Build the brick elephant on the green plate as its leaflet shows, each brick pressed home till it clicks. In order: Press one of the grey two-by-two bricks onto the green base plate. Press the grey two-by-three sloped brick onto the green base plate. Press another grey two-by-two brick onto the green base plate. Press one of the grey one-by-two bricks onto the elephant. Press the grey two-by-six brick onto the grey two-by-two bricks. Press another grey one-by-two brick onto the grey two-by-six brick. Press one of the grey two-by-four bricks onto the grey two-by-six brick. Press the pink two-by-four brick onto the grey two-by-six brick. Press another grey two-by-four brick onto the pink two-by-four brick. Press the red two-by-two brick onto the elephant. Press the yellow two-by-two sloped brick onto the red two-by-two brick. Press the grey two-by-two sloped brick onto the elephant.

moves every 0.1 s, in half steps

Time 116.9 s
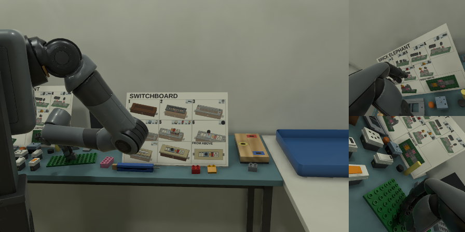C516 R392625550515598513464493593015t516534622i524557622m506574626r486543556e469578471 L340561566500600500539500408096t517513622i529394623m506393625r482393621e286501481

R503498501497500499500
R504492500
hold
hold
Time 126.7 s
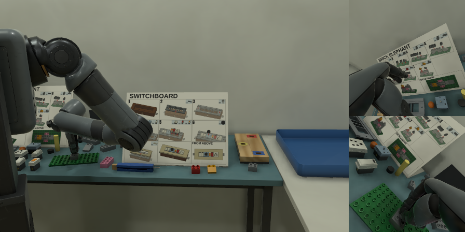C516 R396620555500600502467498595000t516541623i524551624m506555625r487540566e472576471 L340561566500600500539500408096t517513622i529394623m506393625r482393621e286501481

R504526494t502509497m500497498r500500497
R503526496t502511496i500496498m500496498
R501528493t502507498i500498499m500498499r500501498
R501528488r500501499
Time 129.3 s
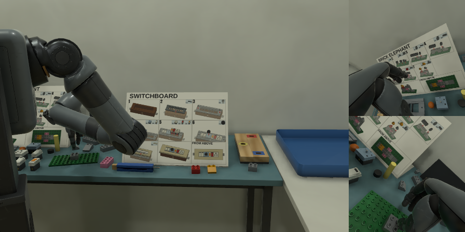C516 R397613558498600499493500600025t517526623i525568624m506568624r487540567e465580473 L340561567500600500539500408096t517513622i529394623m506393625r482393621e286501481

R507494535504582507500t500497500i500503500m500503500e421534513
R506498533504584507500t500492500i501507500m500507500e418528520
R508500532503586505500t500491500i501508500m500509500e412524525
R507502530505586504500e410516531
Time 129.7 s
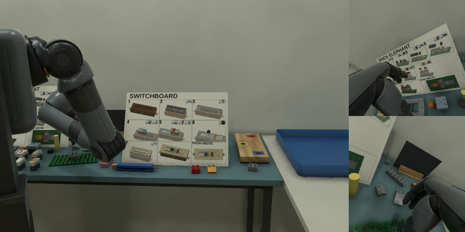C516 R399612565493600504553500585041t517518623i526576624m506575624r487540567e447587476 L340561567500600500539500408096t517513622i529394623m506393625r482393621e286501481

R505502531506586504500m500504500e410508535
R505504531508586503500e409500538
R505504531508584503500e412492543
R505504531509584500500e416482548
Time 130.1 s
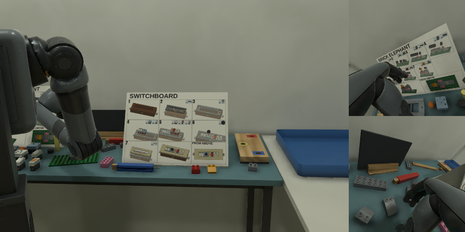C516 R401613573495599513594500535049t517514623i527579624m506579624r487540567e428587484 L340561567500600500539500408096t517513622i529394623m506393625r482393621e286501481

R506504533509580500500e422472554
R506504533506568499500e432468551
R506504529504554500500e438468541
R504502521504536498500e454474528
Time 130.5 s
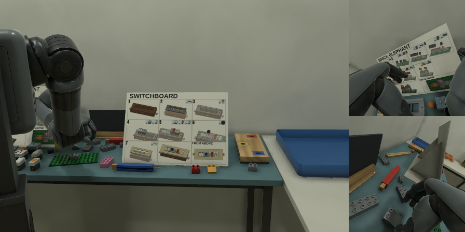C516 R403614580503598519599500483049t517514623i527579624m506579624r487540567e413580495 L340561567500600500539500408096t517513622i529394623m506393625r482393621e286501481

R501502515504522498500e473482518
hold
hold
hold
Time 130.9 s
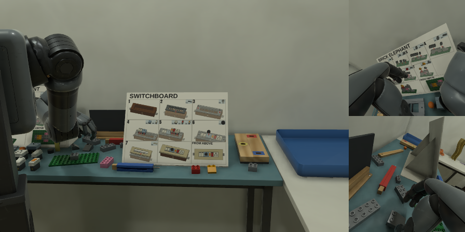C516 R403615582506598519596499473049t517514623i527579624m506579624r487540567e409578497 L340561567500600500539500408096t517513622i529394623m506393625r482393621e286501481

R505510506500494500500t500501500i500499500m500499500
R509520513500488500500
R510530515500488500500
R506538512500490500500
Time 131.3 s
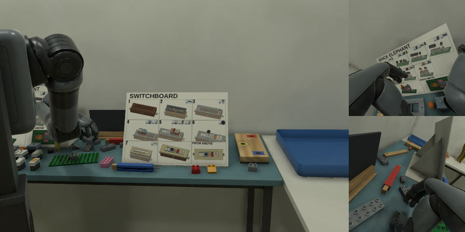C516 R404619584505598520598499480047t517515623i526579624m506579624r487540567e411578498 L340561567500600500539500408096t517513622i529394623m506393625r482393621e286501481

R505540504500494500500
R503536501
R500526500
R500516500
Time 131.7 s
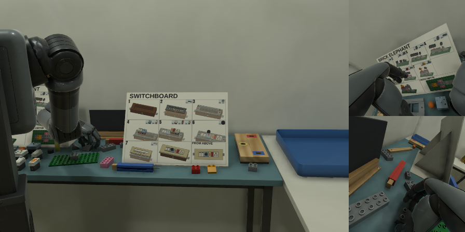C516 R405626585504598520598499482047t517515623i526579624m506579624r487540567e411579497 L340561567500600500539500408096t517513622i529394623m506393625r482393621e286501481

hold
R499502498
hold
hold
Rt500502500i500498500m500497500
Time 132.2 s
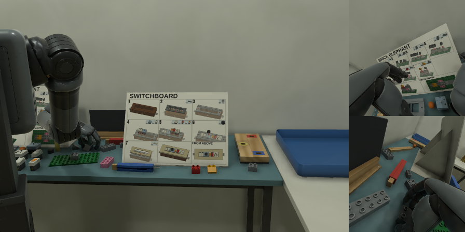C516 R405627585504598520598499482047t517515623i526579624m506579624r487540567e411579497 L340561567500600500539500408096t517513622i529394623m506393625r482393621e286501481

Rt500508500i499492500m500492500
Rt500511500i499489500m500488500
Rt500504500i500496500m500496500
Rt501509498i500496499m500496498r500500499
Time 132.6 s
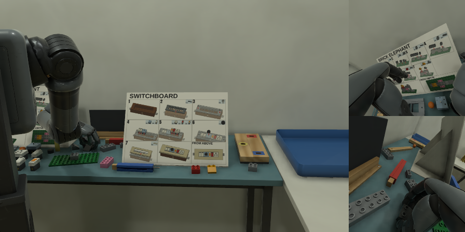C516 R405627585504598520598499482030t517523623i526570625m506569625r487540567e411579497 L340561567500600500539500408096t517513622i529394623m506393625r482393621e286501481

Rt502523493i499490497m500490496r500500497
Rt504536486i499482495m500483493
Rt504536485i498481494m500482493r500500497
Rt504536485i498480494m500481493r500500497
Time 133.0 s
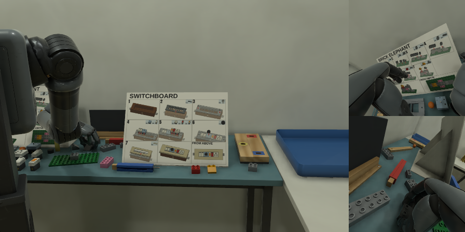C516 R405627585504598520598499482025t517527622i526569624m506569623r487540564e411579497 L340561567500600500539500408096t517513622i529394623m506393625r482393621e286501481

Rr500500497
Rt504533487i499482494m500482493r500500497
R500498500t504529489i499484495m500485494r500500497
R500496500t504526491i499486496m500487495
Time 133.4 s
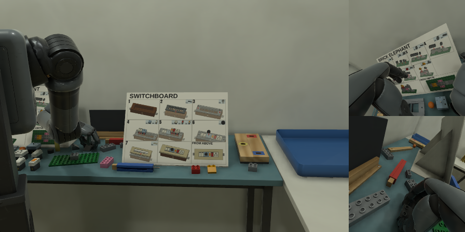C516 R405627585504598520598499482026t516526623i525568624m506568624r487540560e411579497 L340561567500600500539500408096t517513622i529394623m506393625r482393621e286501481

R500484500500498500500t504524493i499488497m500488496r500501498
R502470499500492500500t504522493i499489497m500489496
R503456496500472500500t503521494r500501499
R505448493500450500500t502520495i499490498m500490497r500501499
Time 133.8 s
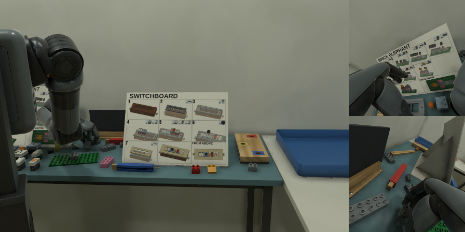C516 R405621585502598520600499492026t517526623i526569624m506568624r487541558e414581495 L340561567500600500539500408096t517513622i529394623m506393625r482393621e286501481

R510454479498436501500t502519495r500501499
R511468465498428501500m500491497r500501499e585532438
R511484456500424500500t502519495r500501499e604526435
R507498453500424500500t502518495i499491498e604516431
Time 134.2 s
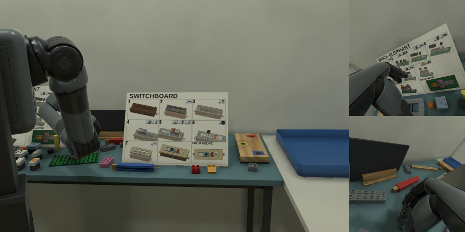C516 R406614579493598519593499537026t517526623i525569625m506568624r487542557e432587482 L340561567500600500539500408096t517513622i529394623m506393625r482393621e286501481

R507504452498424501500e598506432
R506506454498424501500e597494434
R506510454499424503500
R506512454499424503500
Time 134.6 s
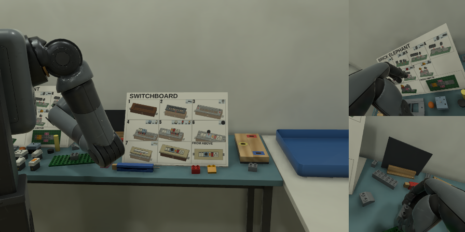C516 R407615567484598510551499586026t517526623i526569625m506568624r486543556e453586468 L340561567500600500539500408096t517513622i529394623m506393625r482393621e286501481

R505514453499426503500
R506518454498430501500
R505524461498442501500e575456479
R506528472499456503500
